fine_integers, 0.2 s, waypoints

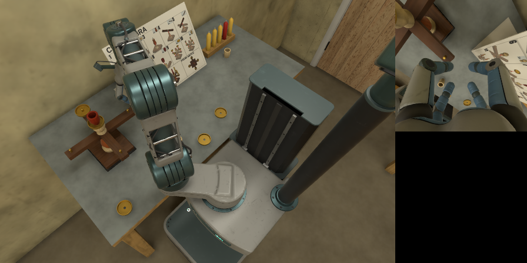R 52 -442 196, 0 -1 -100, -100 -3 0, 53, tips 0 -36 158, 36 0 157, 0 35 158, -36 0 158. Base. Camera 330 137 938, -37 -36 -86, -71 71 1
5161,-44248,19580,22511,-21896,104,5286,0,-3639,15807,3562,0,15748,0,3547,15773,-3581,0,15752,0,0,0

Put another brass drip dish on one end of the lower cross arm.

173,-40397,18118,21231,-23130,-37,5823,0,-3888,15802,3849,0,15744,0,3840,15767,-3861,0,15745,7,-3,-2
